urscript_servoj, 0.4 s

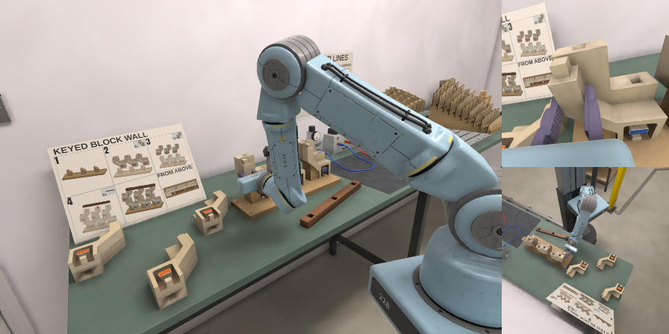R joints 39 50 -16 129 51 -102 -138, 371 -478 131, 37 -93 2, -93 -37 1, 27. Torso joints 498. Camera 479 292 455, -13 -92 -37, -98 17 -8
servoj([0.6733, 0.8744, -0.2717, 2.2452, 0.8943, -1.7857, -2.4170])
rq_move(159)
set_torso([0.498])

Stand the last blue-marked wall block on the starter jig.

servoj([0.6674, 0.8785, -0.2779, 2.2445, 0.9006, -1.7917, -2.4102])
rq_move(254)
